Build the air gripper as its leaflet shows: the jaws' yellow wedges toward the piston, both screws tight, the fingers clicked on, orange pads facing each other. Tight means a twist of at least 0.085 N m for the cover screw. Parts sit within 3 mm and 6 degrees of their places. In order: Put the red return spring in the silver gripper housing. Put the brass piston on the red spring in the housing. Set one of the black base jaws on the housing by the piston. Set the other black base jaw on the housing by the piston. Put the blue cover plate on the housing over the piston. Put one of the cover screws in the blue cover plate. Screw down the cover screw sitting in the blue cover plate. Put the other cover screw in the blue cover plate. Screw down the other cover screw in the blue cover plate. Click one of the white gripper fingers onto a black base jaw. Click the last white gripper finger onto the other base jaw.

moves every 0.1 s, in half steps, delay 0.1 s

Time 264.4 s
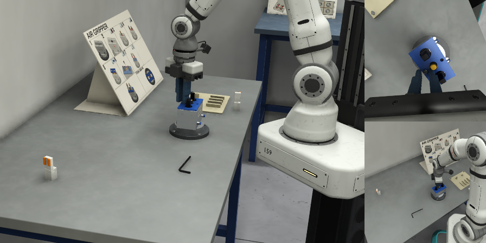C522 R508648653500600500573500432015e567521631

R497498503500592500500
R498500506500610500500
R498500506500614500500
R498500506500616500500
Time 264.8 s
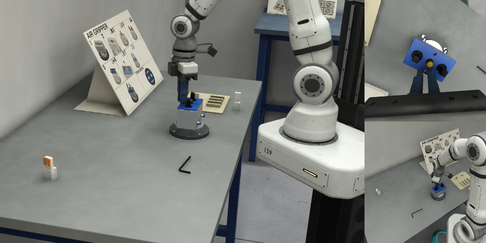C522 R508648654500600500515500401009e567521631

R501500504500616500500
R501500504500614500500
R503498503500614500500
R503498503500616500500
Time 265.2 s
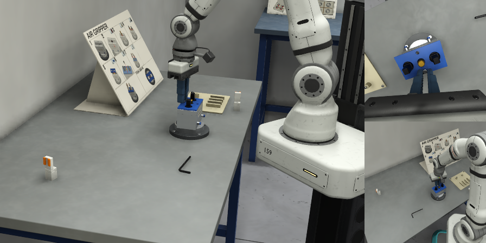C522 R508648655500600500435500424009e567521632

R503498503500600500505
R499498502500518500500
R497498501500432500500
R496498499500392500500
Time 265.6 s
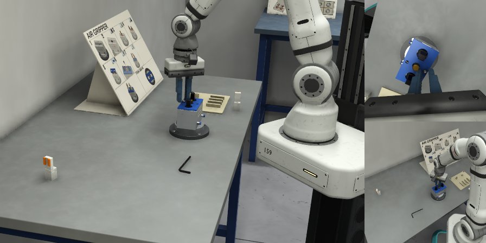C522 R508648656500600500411500454014e567521632

R497498497500386500500
R498498495500386500500
R498500493500384500500
R498500493500384500500
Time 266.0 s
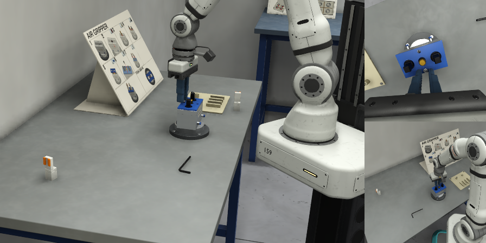C522 R508648655500600500477500403014e567521631

R500500494500386500500
R502500494500386500500
R504500495500392500486
R503500499500432500500
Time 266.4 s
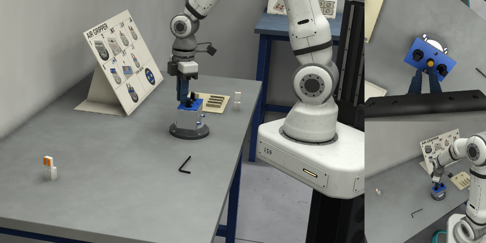C522 R508648653500600500559500419014e567521631

hold
hold
R499500502500506500500
R499500504500534500500
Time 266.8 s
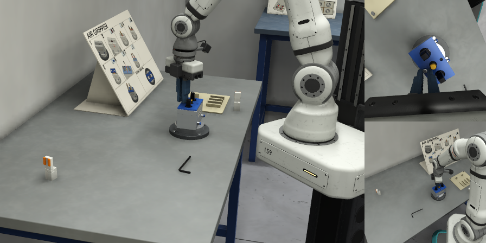C522 R508648653500600500573500432009e567521631

R499502504500564500500
R498502506500578500500
R498502506500580500500
R500502506500580500500
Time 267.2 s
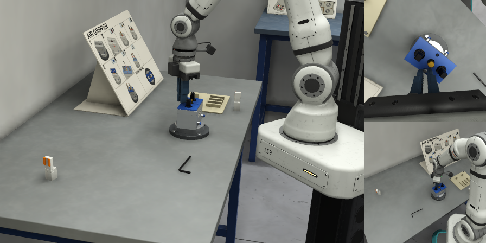C522 R508648654500600500536500407009e567521631

R500502506500582500500
R500500506500582500500
R501500504500580500500
R501500504500580500500
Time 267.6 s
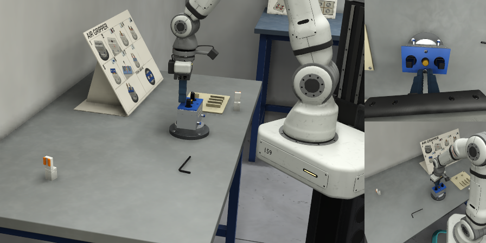C522 R508648655500600500477500403008e567521632

R501500504501582498500
R501500504501582498500
R501500503502576501500
R498500499500470500500
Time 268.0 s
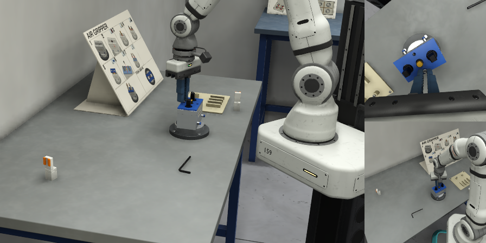C522 R508648655501600500426500433008e567521632

R499500497
hold
hold
hold
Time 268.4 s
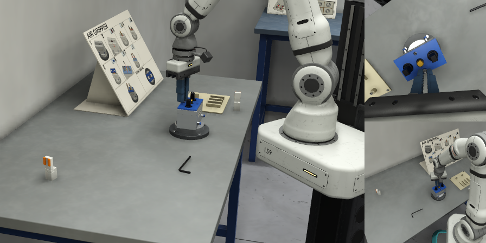C522 R508648655501600500441500419008e567521632

R500500500499500502514
R500500500501498503507
R500500500502486501500
R501500498500474500500
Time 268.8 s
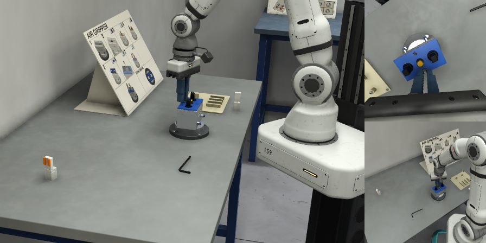C522 R508648655500600500445500417008e567521632

R501500498500470500500
R498500499500472500495
R498500499500482500485
hold
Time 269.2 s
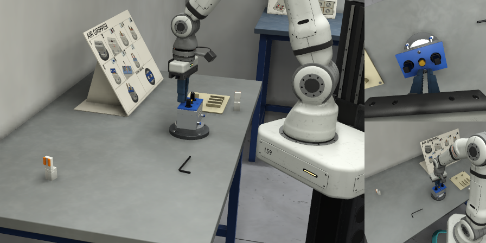C522 R508648655500600500461500408008e567521632

R500500500500498500500
R500500500500504500500
R499502502500526500500
R501502503500550500500
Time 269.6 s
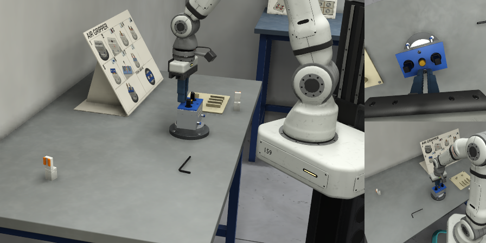C522 R508648655500600500454500411008e567521632

R501502503500562500500
R501500503500566500500
R502500501500568500500
R502498501500564500500
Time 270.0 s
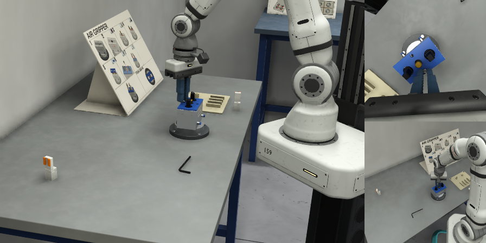C522 R508648655500600500419500442009e567521632

R502498501499540502500
hold
hold
hold
